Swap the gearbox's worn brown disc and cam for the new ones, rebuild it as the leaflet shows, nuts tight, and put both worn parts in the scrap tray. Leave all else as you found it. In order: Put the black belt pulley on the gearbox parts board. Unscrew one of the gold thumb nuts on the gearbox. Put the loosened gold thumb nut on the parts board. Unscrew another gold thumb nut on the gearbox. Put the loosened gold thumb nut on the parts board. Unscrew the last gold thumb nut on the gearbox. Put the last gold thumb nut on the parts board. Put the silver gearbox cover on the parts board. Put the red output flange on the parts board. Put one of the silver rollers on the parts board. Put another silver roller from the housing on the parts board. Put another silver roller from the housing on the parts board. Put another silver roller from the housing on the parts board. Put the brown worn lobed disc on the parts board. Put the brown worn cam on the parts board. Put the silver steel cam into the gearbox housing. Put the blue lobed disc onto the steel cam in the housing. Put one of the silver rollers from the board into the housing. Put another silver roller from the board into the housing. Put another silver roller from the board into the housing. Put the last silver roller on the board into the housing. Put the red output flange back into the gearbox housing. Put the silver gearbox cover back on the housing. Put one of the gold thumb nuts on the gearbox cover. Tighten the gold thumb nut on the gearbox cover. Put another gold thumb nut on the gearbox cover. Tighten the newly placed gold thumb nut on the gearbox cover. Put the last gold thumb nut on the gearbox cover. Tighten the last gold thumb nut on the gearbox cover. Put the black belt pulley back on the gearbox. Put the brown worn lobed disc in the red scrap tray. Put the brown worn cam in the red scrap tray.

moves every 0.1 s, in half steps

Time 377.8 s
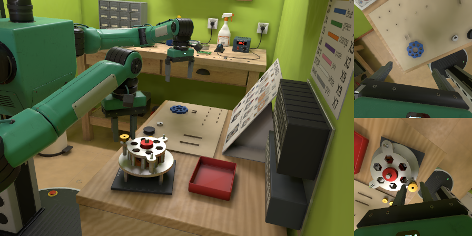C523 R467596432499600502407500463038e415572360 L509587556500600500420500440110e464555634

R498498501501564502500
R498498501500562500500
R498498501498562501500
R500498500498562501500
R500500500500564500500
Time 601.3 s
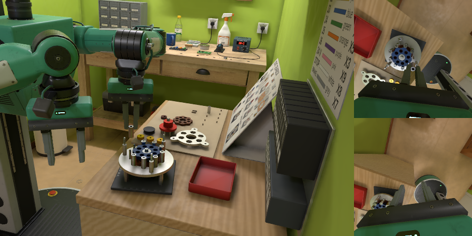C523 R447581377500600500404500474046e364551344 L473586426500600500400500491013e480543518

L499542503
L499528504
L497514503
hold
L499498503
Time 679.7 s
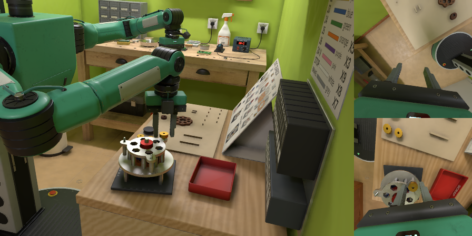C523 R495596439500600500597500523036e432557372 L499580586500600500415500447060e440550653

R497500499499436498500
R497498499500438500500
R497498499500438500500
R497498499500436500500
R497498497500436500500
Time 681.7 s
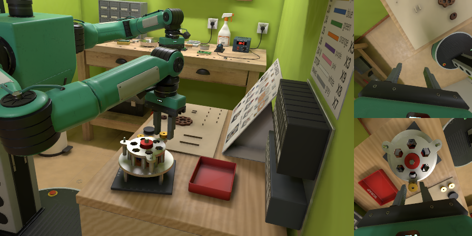C523 R495596439501600501419500559036e432556372 L499580586500600500415500447060e440550653

R497498499500438500500
R497498499500438500500
R497498499500436500500
R497498499500450500500
R497498499500476500500
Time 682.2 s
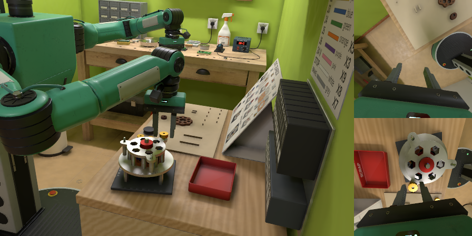C523 R495596439500600501400500507036e432556372 L499580586500600500415500447060e440550653

hold
hold
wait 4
R498500501500500500496
hold
R497498499500500500496
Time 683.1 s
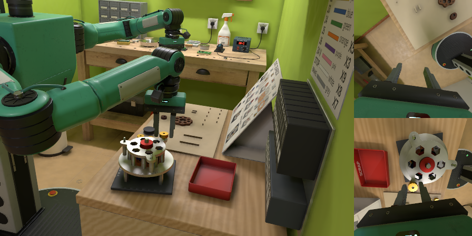C523 R495596439500600501400500506028e432556372 L499580586500600500415500447060e440550653

hold
R497498499502500499496
hold
R497498499500500500496
hold
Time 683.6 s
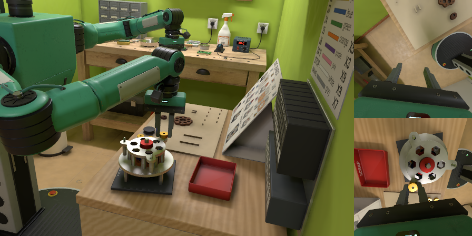C523 R495596439500600501400500506024e432556372 L499580586500600500415500447060e440550653

R497498499499500498496
hold
hold
R497498499500500500500
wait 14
R497498499500518500500
R497498499500550500500
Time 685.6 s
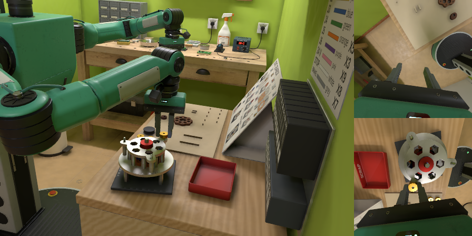C523 R495596439500600501401500516024e432556372 L499580586500600500415500447060e440550653

R497498499500572500500
R497498499500580500500
R497498499500582500500
R497498499500582500500
R497498499500582500500
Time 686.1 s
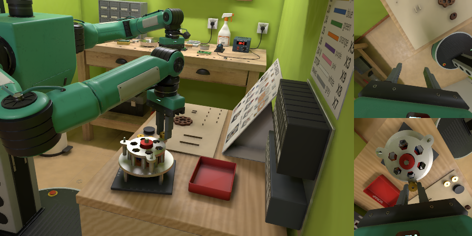C523 R495596439501600501437500578024e432557372 L499580586500600500415500447060e440550653

R497498499500582500500
R497498499500582500500
R497498499500580500500
R497498499500580500500
R497498499502582499500
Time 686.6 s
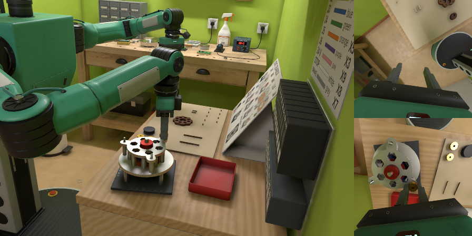C523 R495596439501600500507500600024e432558372 L499580586500600500415500447060e440550653

R497498499502582499500
R497498499501582502500
R497498499501582502500
R497498499502582499500
R497498499500582500500
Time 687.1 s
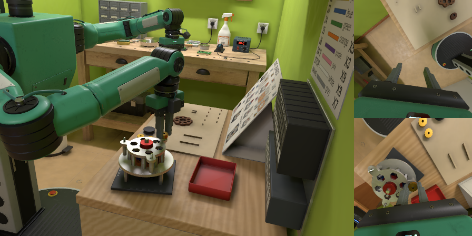C523 R495596439501600500573500568024e432559372 L499580586500600500415500447060e440550653

R497498499500582500500
R497498499500582500500
R497498499500580500500
R497498499500580500500
R497498499500564500500
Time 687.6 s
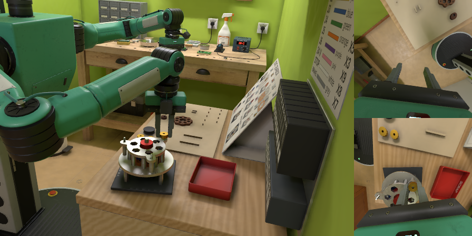C523 R495596439500600499600500502024e433560373 L499580586500600500415500447060e440550653

R497498499502532499500
hold
hold
R497498499500500500515
R497498499500500500513
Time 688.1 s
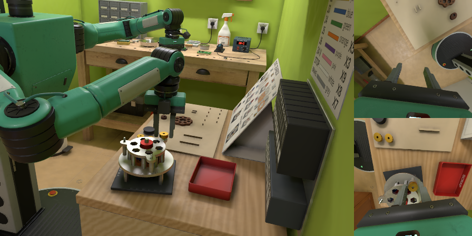C523 R495596439500600500600500494032e432561373 L499580586500600500415500447060e440550653

hold
hold
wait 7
R497498499500486500500
R497498499500462500500
R497498499500444500500
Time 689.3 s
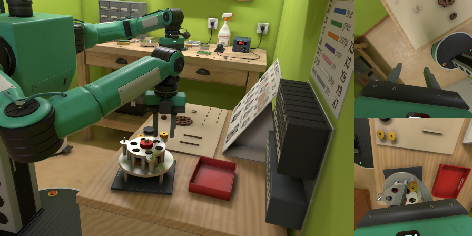C523 R495596439500600500600500501037e432561373 L499580586500600500415500447060e440550653

R497500499499436498500
R497500499499436498500
R497498499500438500500
R498498501500438500500
R498498501500436500500
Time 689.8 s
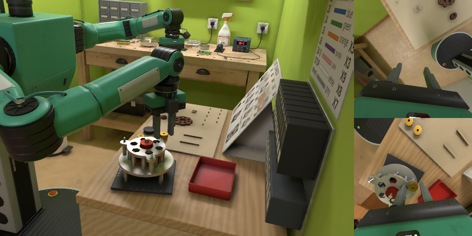C523 R495596439500600500580500560037e432560373 L499580586500600500415500447060e440550653

R497498499500436500500
R499498498502438499500
R499500498502438499500
R497500499500436500500
R497498499499436498500
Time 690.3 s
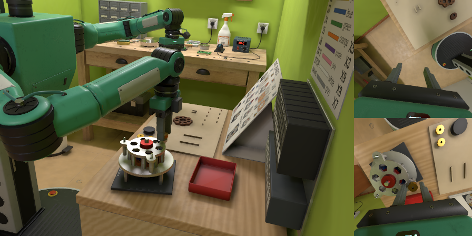C523 R495596439500600501539499592037e432559372 L499580586500600500415500447060e440550653

R497498499499438498500
R497498499500438500500
R497498499500436500500
R497498499500436500500
R497498499500438500500
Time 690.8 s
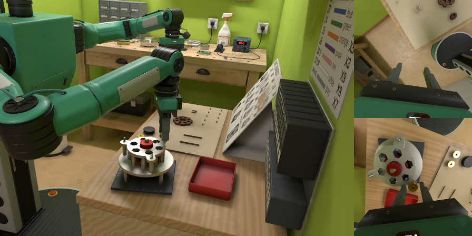C523 R495596439501600500482500598037e432559372 L499580586500600500415500447060e440550653

R497498499500438500500
R497498499502436499500
R497498499502436499500
R497500499500438500500
R497500499499438498500
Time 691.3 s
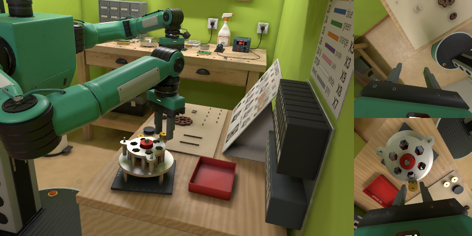C523 R495596439500600501427499568037e432559372 L499580586500600500415500447060e440550653

R497498499499436498500
R497498497500436500500
R497498499500438500500
R497498499500438500500
R497498499500450500500
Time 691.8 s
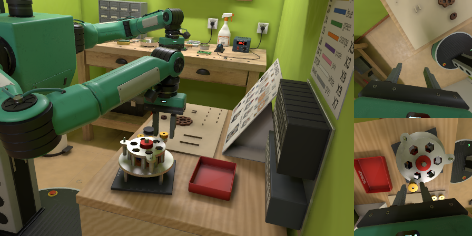C523 R495596439500600501401500517037e432558372 L499580586500600500415500447060e440550653

R497498499500474500500
hold
hold
hold
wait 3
R497498499500500500496
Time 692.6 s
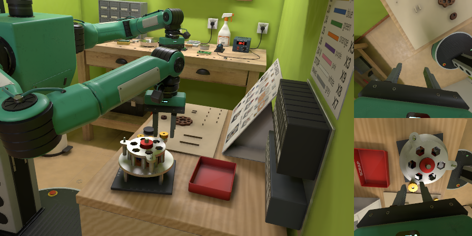C523 R495596439500600501400500506037e432558372 L499580586500600500415500447060e440550653

hold
R497500499500500500496
hold
R497498499500500500496
hold
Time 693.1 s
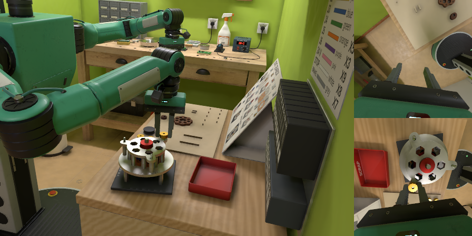C523 R495596439500600501400500506025e432558372 L499580586500600500415500447060e440550653

R497498499500500500496
hold
R497498499499500498496
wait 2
R497498499502500499500
R497498499502500499505
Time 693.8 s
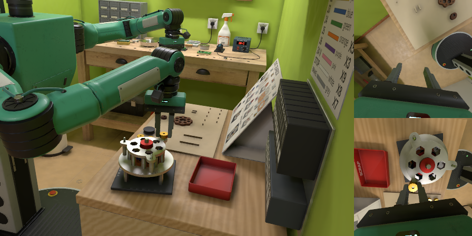C523 R495596439500600501400500506024e432558372 L499580586500600500415500447060e440550653

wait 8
R497498499500500500500
hold
hold
hold
hold
R497498499500518500500
R497498499500550500500
R497498499500574500500
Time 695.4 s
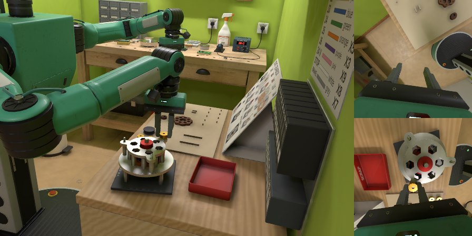C523 R495596439500600501401500515023e432558372 L499580586500600500415500447060e440550653

R497500499500582500500
R497500499500582500500
R497498499500580500500
R497498499500580500500
R497500499500582500500
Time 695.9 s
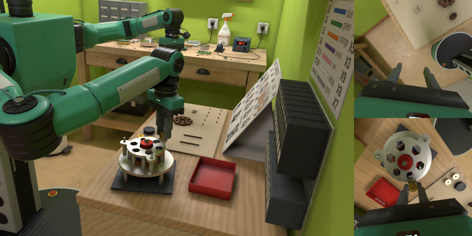C523 R495596439500600501437500578023e432559372 L499580586500600500415500447060e440550653

R497500499500582500500
R497498499500582500500
R497498499501582502500
R497500499503582501500
R497500499502582499500
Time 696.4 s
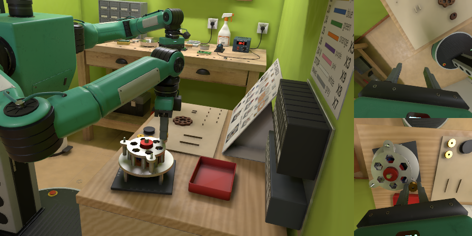C523 R495596439500600501514499599024e432560372 L499580586500600500415500447060e440550653

R497498499500582500500
R497498499500582500500
R497498499500580500500
R497498499500580500500
R497498499500582500500
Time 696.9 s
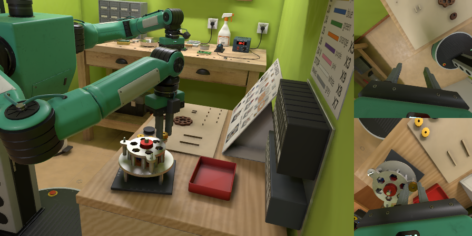C523 R495596439501600500578499563023e432562373 L499580586500600500415500447060e440550653

R497498499500582500500
R497498499500582500500
R497498499500582500500
R497498499500564500500
R497498499502532499500
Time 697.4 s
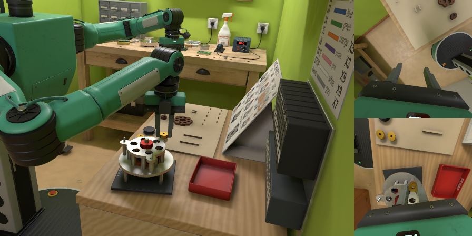C523 R495596439501600500600499498023e433563373 L499580586500600500415500447060e440550653

hold
R497498499500500500500
hold
R497498499500500500514
hold
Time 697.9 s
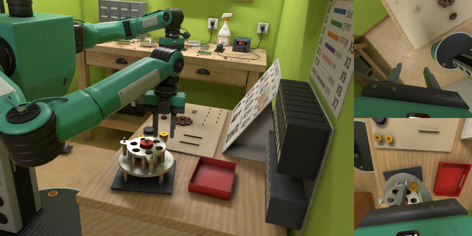C523 R495596439500600500600500494037e433563373 L499580586500600500415500447060e440550653

hold
hold
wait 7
R497498499500486500500
R497498499500462500500
R497498499502444499500
